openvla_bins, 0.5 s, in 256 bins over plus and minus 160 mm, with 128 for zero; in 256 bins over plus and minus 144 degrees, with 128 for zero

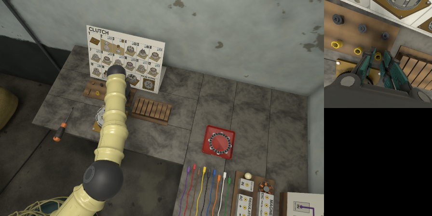R -203 -56 1146, 0 41 91, 97 23 -10, 23. Base. Camera 1071, 0 -40 -91

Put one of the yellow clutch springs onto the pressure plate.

128 131 133 128 128 128 0 128 128 128
